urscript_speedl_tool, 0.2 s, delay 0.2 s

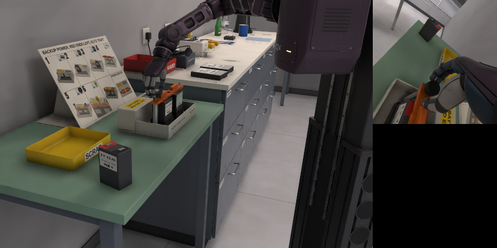R -86 338 1173, 1 100 1, -51 1 -86, 35, tips 12 15 104, 20 63 105, 5 63 105, -8 34 53, -18 33 49. Base. Camera 484, 1 35 94, 100 -4 0

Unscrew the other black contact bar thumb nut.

speedl(in_tool([0.001, -0.003, -0.001, 0.02, 0.00, 1.11]), a=5)
rq_move(141)
set_thumb([0.000, 0.000, 0.000])
set_index([0.000, 0.000, 0.000])
set_middle([0.000, 0.000, 0.000])
set_ring([0.000, 0.000, 0.000])
set_little([0.000, 0.000, 0.000])
set_base([0.000, 0.000, 0.00])
